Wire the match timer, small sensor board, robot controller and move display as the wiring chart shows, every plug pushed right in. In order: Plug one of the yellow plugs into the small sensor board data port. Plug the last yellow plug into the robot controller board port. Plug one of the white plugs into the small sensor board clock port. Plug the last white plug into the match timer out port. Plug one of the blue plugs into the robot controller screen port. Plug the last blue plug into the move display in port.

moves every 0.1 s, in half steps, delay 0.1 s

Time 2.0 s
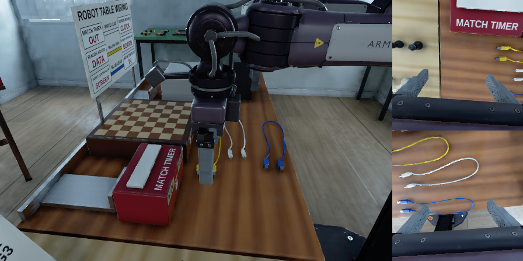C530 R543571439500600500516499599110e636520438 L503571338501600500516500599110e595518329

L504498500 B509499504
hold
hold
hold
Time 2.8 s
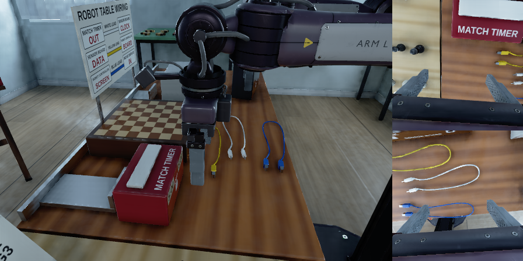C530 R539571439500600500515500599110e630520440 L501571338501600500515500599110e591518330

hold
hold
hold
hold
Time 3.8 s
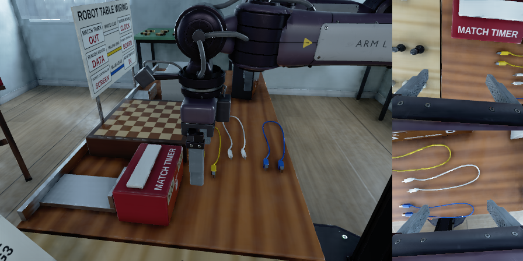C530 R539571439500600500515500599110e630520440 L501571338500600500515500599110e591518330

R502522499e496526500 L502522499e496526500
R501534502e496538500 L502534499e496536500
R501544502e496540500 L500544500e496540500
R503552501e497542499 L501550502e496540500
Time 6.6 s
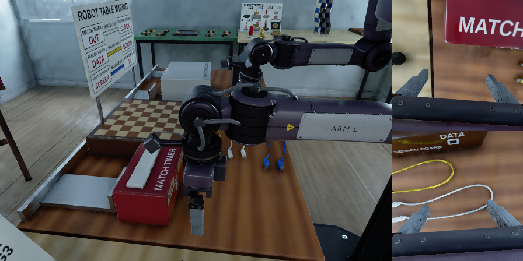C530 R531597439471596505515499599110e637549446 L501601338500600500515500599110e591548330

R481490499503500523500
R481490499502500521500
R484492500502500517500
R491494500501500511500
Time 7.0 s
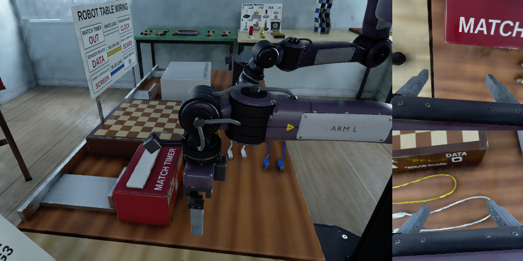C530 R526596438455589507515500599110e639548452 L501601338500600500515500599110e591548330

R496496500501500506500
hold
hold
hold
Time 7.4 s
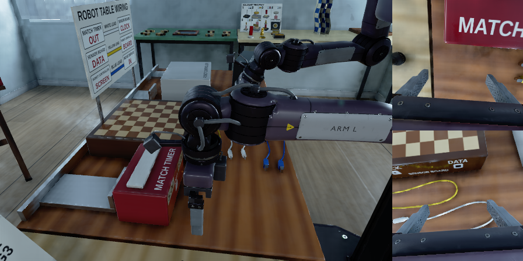C530 R524595438451587508515500599110e640547455 L501601338500600500515500599110e591548330

hold
hold
R503498501
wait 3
L505496504501504502494
L507492510500510504482
L510490515502516508500
L510488518501520511468
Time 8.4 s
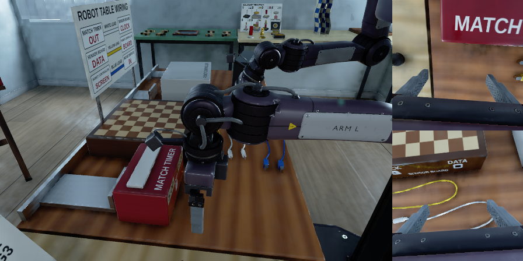C530 R524595438451587508515500599110e640547455 L501600339499600500519500598110e592549330

L510488522501524511500
L511486524502526512480
R502500499 L512488526502526512500
L511488524502526512484
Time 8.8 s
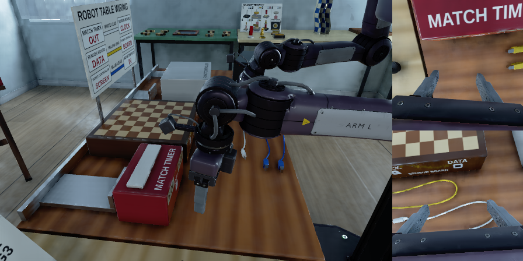C530 R524595438451587508515500599110e640547455 L503598344491600502536501593064e598550331

L511490524502528512500
L510492527502528512484
L510492527502526512500
L508494523501524511500
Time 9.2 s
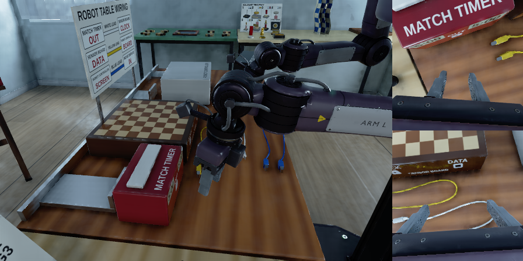C530 R524595438451587508515500599110e640547455 L505595350482598507555504584034e604550332

L505496513501516506500
hold
Le489502497
hold
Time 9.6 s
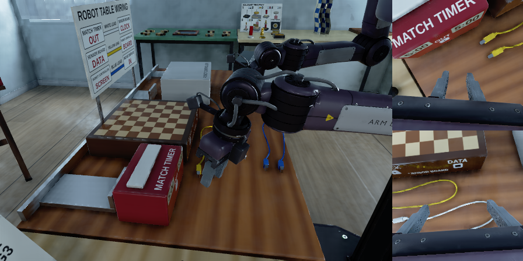C530 R524595438451587508515500599110e640547455 L506595353478597510564507576033e607550333

Le484500495
L505498504501504502493
L508500514502516504500
L510500522502524504500
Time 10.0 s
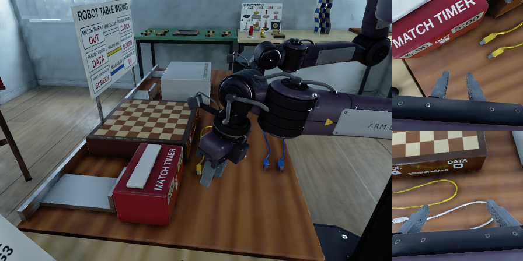C530 R524595438451587508515500599110e640547455 L506595353477597510565507576033e605550332

L511500524501528502504
L512500526500530500500
L509502525500530500500
L507502526500530500500
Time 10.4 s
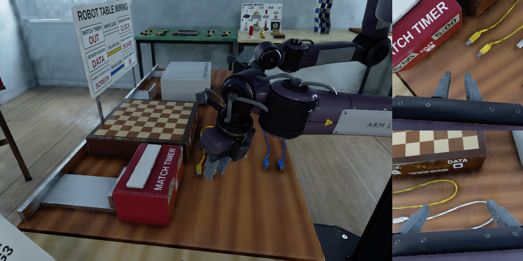C530 R524595438451587508515500599110e640547455 L508595358479596516579508561026e605550335

L507502526500530500500
L509502525500530500500
L507502526500528500500e479496516
L504504525500528500500
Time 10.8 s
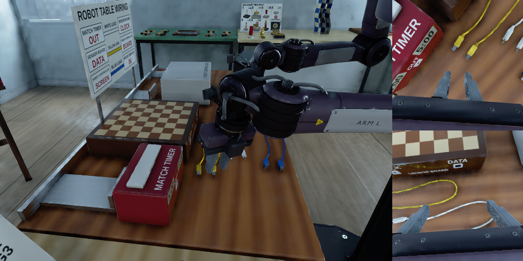C530 R524595438451587508515500599110e640547455 L510596364483596520591508541026e603549339

L504506525500530500500
L506508524502530499500e471494509
L505510522502530499500
L502510521500528500500
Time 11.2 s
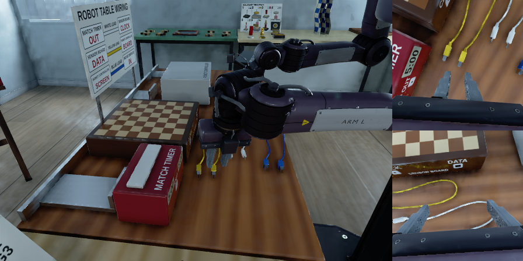C530 R524595438451587508515500599110e640547455 L511597370488596524598507519026e598549342

L505510522500526500500
L505508518500522500500
L503506514500516500500
L502502508500510500500
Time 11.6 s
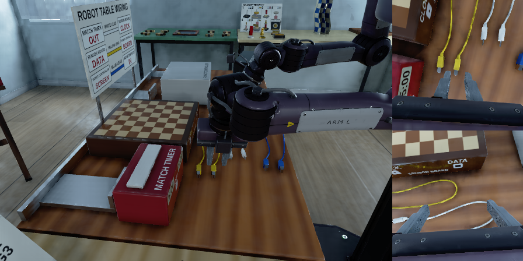C530 R524595438451587508515500599110e640547455 L511600375493596526600507499026e594548342

L502500504500506500500
hold
hold
hold
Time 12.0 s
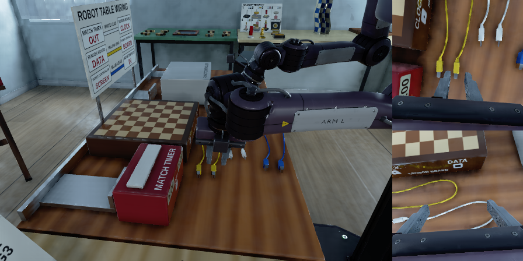C530 R524595438451587508515500599110e640547455 L511600376495596526600507494026e593547343

hold
L504498498
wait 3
L502502499
L499504498
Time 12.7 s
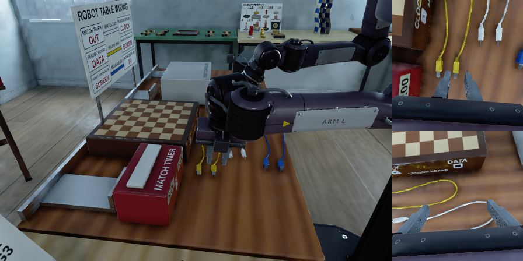C530 R524595438451587508515500599110e640547455 L511600376495596526600507494026e593547343

L499508498
L497508499
L499510498
L499510498
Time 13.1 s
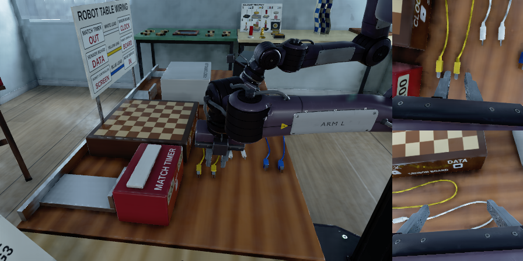C530 R524595438451587508515500599110e640547455 L511603376495597526600507494026e592548340

L499508498
L499508498
L501510497
L502510499
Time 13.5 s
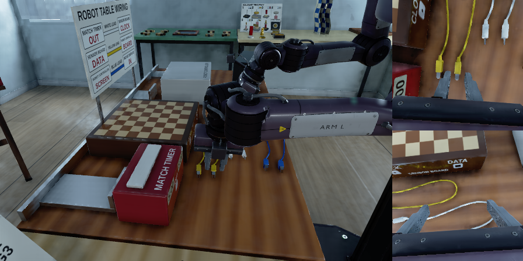C530 R524595438451587508515500599110e640547455 L510605376495596526600507494026e591548338

L502508499
L502508499501500502500
L502510499
L502510499
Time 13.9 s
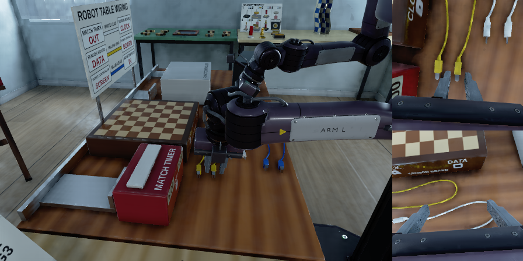C530 R524595438451587508515500599110e640547455 L510607376494596526599508494026e591548335

L502510499
L502508499
L502506499
hold
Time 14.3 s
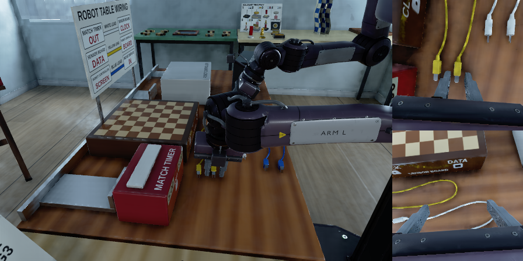C530 R524595438451587508515500599110e640547455 L510610375494596526599508494026e591548333

hold
hold
L502498499500500500474
hold
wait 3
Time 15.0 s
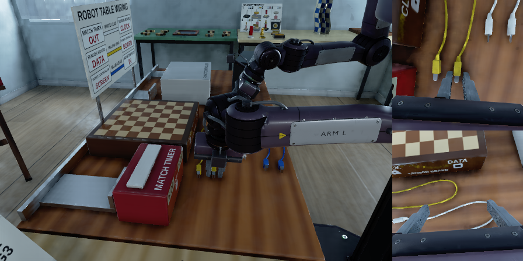C530 R524595438451587508515500599110e640547455 L510610375494596526599508494013e591548333

hold
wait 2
R502496499500498500500 L503484501504502503500
R503494496500496500494 L505468502506504506500
R506492494500494500500 L511454503507508510500
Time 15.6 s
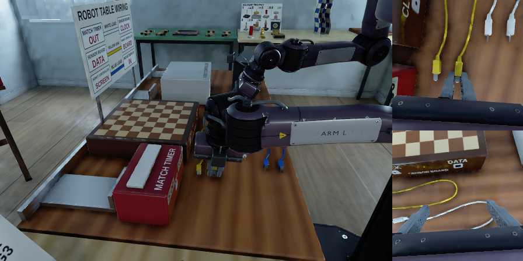C530 R524595438451587508515500599110e640547454 L510609375494596527599509493012e592548333

R505488493500494500490 L513446507509510513500
R505486493500492500500 L511452512511512517500
R505488493500492500495 L507464517512512518500
R504488491500492500500 L504470520513514520500
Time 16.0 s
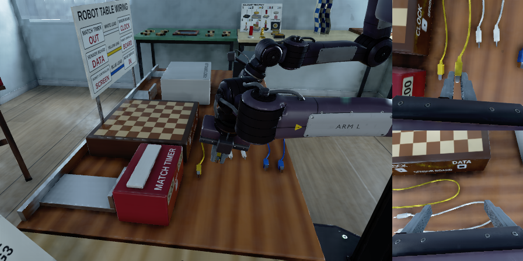C530 R525592437450587505510500600100e641547453 L512598377486593534597519487012e597549337

R504486491501492502495 L505472522516514521500
R504486491501490502500 L506474524516514521500
R504488491500490500495 L507474526516514521500
R506488490500492500500 L508476527515514519500
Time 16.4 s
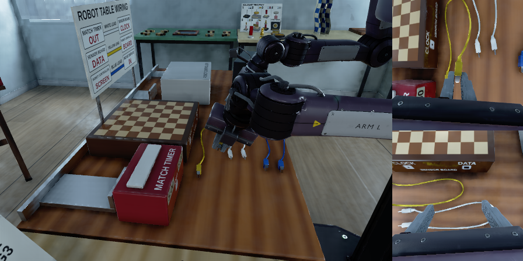C530 R526590435450586502503499600091e642547451 L513592382476586546591536480012e603550332

R506486490500492500496 L507480526513514520500
R504486491500492500500 L506482528514514522500
R504488491500492500495 L506482528516512521500
R505488493500490500500 L508486527516512521500
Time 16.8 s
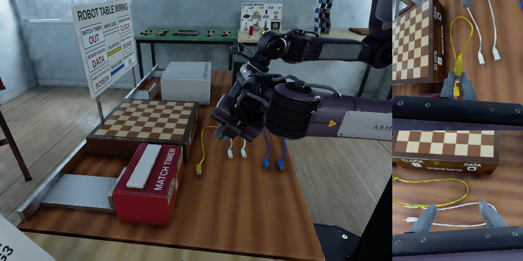C530 R526587433450587499496500600082e643548448 L514588389469576558582552475012e608550329

R505486493500490500495 L508488527514514522500
R506486490500492500500 L508488527513514520500
R506486490500492500496 L507492526515514519500
R504486491500492500500 L507494526515514519500
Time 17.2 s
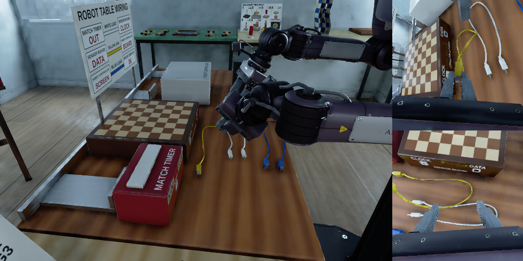C530 R527585431450587495489500599072e644548444 L516585395465563569570567474012e613550327

R504488491500492500495 L507492526513514520500
R506488490500490500500 L509494525514512522500
R506486490500490500495 L508496523516512521500
R504486491500492500500 L508496523515514519500
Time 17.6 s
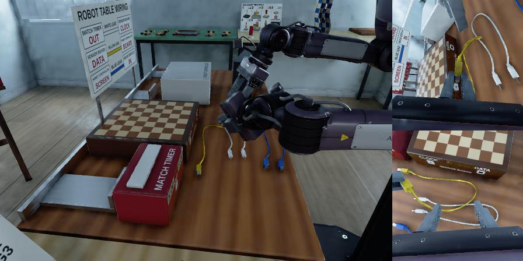C530 R528582429451587492482500598063e644548439 L517584401464549579555580475012e614550326

R504486491500492500496 L506492524513514520500
R504488491500492500500 L507492526513514520500
R507488492500492500495 L507492526516514521500
R507486492500490500500 L507494526516514521500e481502508
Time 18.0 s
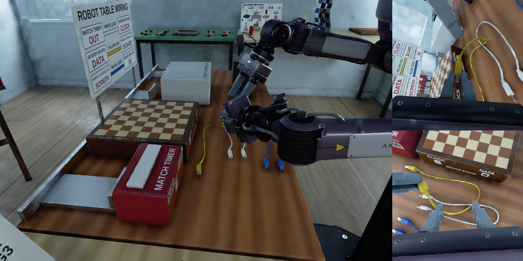C530 R529579427451587488476500597054e644548434 L518583406467535588540589480012e613550325

R505486493500492500500 L507494521512512518500
R503490494 L504494512508508511500
R501496497500498500500e491502505 L504498503
R502498499500498500496e489504508 L504500503
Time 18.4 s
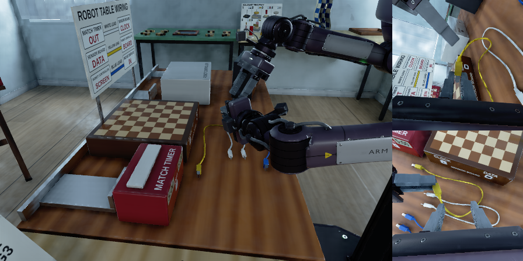C530 R529577426452587486471500596049e643548428 L519582411471522593526595486012e609551326

R504496498500496500500 L506496511504504507500
R506492494498494501500 L507494517510510515500
R504492495e487500484 L506496511508508511500
R503496496500498500500e483506511 L504498503
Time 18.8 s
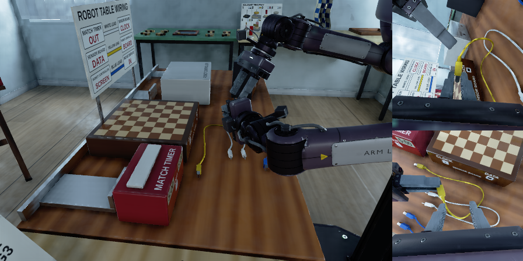C530 R530576425452586484468500595045e642548426 L520581413474517595520597489012e607551326

Re484506520 L503498501501500502500
Re482506521
R503500501500500500495e480506522
R503496496500498500500 L503498505503504505500
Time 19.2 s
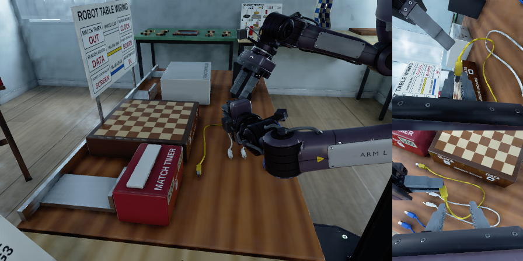C530 R530575425452586484467500594045e639549431 L520581413474514596518598490012e606550326

R502490492500494500500 L504496516509510513500
R502490492500494500505e476500472 L503494514509510513500
Re474504507 L503498505504504507500
Re478506530
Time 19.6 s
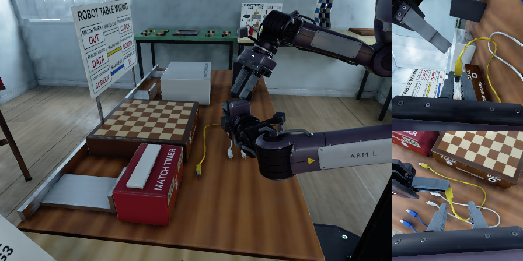C530 R530574424453586482465500593040e635549428 L520580416479508597511599494012e602550326

Re478504539
Re478504548
Re479502557
Re480498568
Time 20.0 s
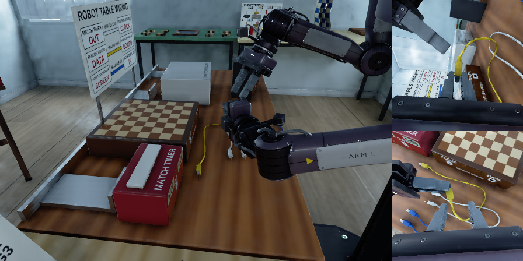C530 R530574424453586483464499593040e632550438 L521581416479508597510599494012e602550326

Re479494575
Re479488579
Re478482582
Re478476582 L502498499
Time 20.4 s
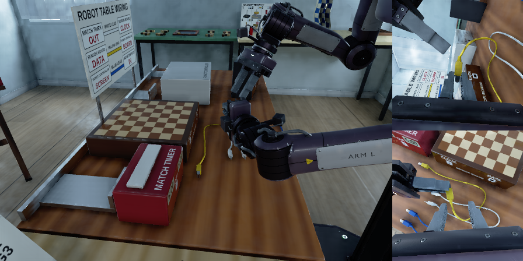C530 R530574424453587483464499593040e628549455 L521581416479508597510599494012e602550326

Re475472580
Re473468576
Re471462573
Re469458569
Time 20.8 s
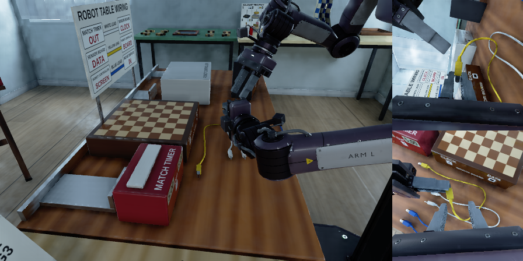C530 R530574424453587483465499594040e623543473 L521581416479508597510599494012e602550326

Re468456563
R503498496500498500496e469454556 L502498499501502502500
R504494495500496500500e474466537 L503496505506504506500
R503492494500494500494e483482518 L505494513509508513500
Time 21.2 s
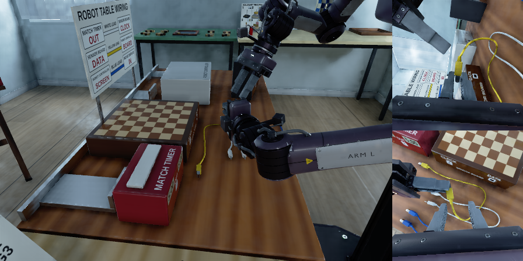C530 R530574424453587483464499593040e617533487 L521581416479508598509599494012e601550326

R503492494500494500500 L505496513509508513500
R504492495 L505496509507506508500
R504494495500498500500 L505498504503504505500
hold
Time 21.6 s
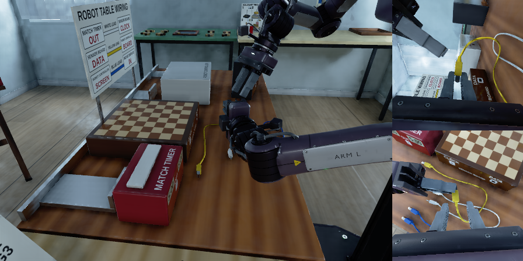C530 R531573423454587481461499592034e615531489 L521580419484500599501600500012e596550327

hold
hold
hold
R499502498
R498506496
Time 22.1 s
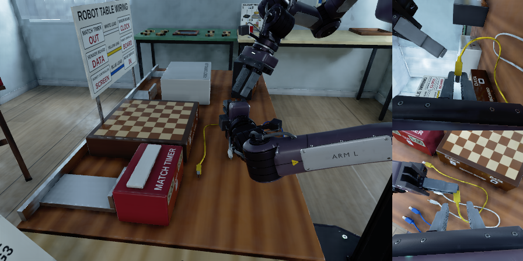C530 R531572423454587481460499592034e614531489 L521580419485500599500600500012e595549327

R497510495
R495512496500500500503
R493516495
R492518493
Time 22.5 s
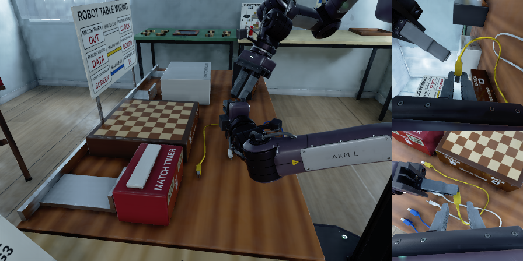C530 R529575422454587481460500592034e614531489 L521580419485500599500600500012e595549327

R491516496
R491516496500500500497
R492514493
R494512494
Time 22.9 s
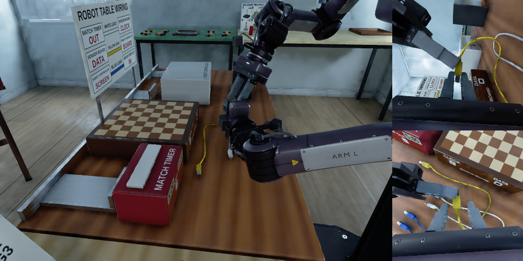C530 R527579421454587481460500592037e614532487 L521580419485500599500600500012e595549327

R495510496
R498506496498500501500
hold
R502500499
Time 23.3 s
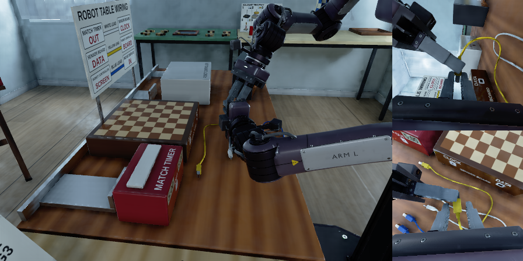C530 R526581421454587480460500592031e614533487 L521580419485500599500600500012e595549327

hold
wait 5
R503498496
hold
hold
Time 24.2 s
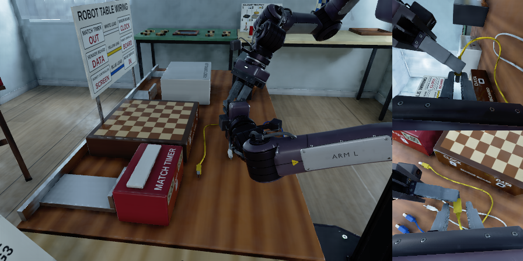C530 R526581420454586480460500592031e614533487 L521580419485500599500600500012e595549327

hold
R502498499500500500469
hold
hold
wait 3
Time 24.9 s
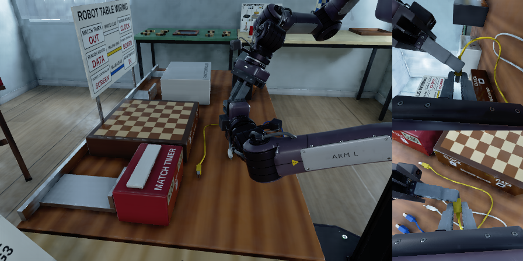C530 R526581420454587480460500592014e614533487 L521580419485500599500600500012e595549327

hold
hold
hold
hold
L502498499500500500516
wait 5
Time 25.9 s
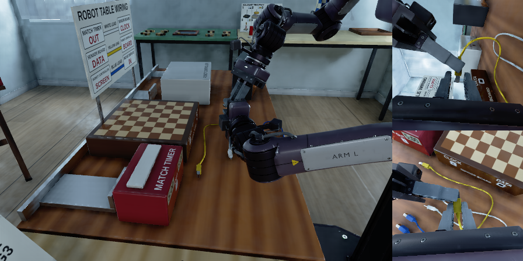C530 R526581420454586480460500592014e614533487 L521580419485500599500600500028e595549326

hold
hold
R500498504 L503498485
R498500508 L505498468
R493500513 L504498452
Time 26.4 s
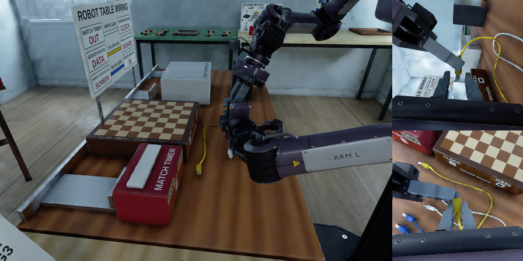C530 R525581421454586480460500592014e614533487 L522580417485500599500600500028e596549326

R491498516 L502498444
R492498518500502500500 L496500450496496493500
R492498518500504500500 L490502460492490486500
R494500519500508500500 L487500468489486483500e530504502
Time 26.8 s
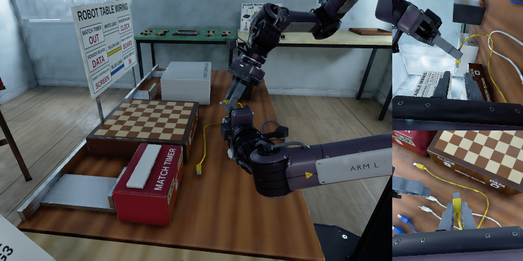C530 R523582425454587480461501592014e614532488 L521580406482503598504600498028e598549320

R496502518501510502500 L488500474485486481500
R496504518501510502500 L489500476486484478500
R498504517502510499500 L490500478487484480500
R499506514502510499500 L490498481485484481500
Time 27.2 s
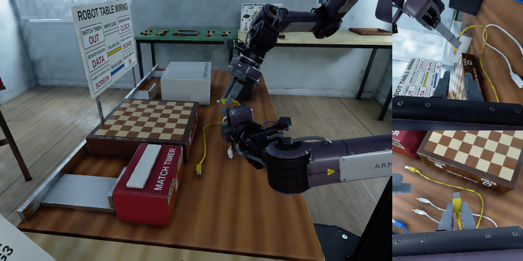C530 R522582429452586484468500595014e615531489 L518581401473516595520597489028e606550320

R498508513500510500500 L490498482485484481500
R499510514500510500500 L492500481487484480500
R500510516500510500500 L493498483487484480500
R500510516501510502500 L494498485487486480500
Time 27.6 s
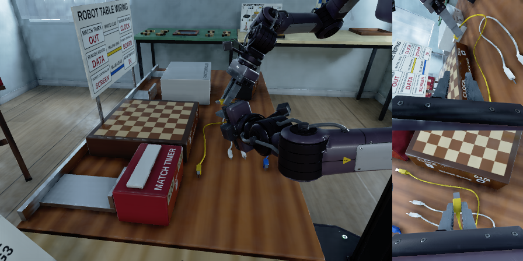C530 R521585432452587488476500597014e616531489 L515581397465532588536591482028e611550320

R499510514501510502500 L491500484487484480503
R499512512500510500500 L493500483485484481500
R499512512500510500500 L493502483484486479500
R497514511500510500500 L492502481486486478496e491502509
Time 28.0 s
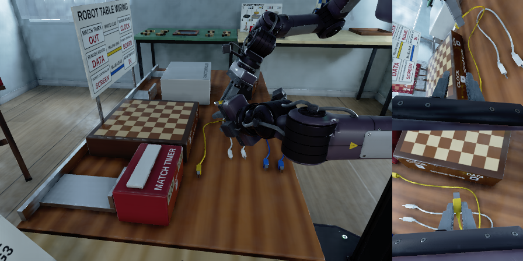C530 R521587436451587492483500599014e618531489 L514581393461547579553582477031e613550321

R497514511500510500500 L491502480487484480500
R498514508501510502500 L491504480485484481500
R496514509501512502500 L491506480485486481505
R496516509500512500500 L490508478487484480500
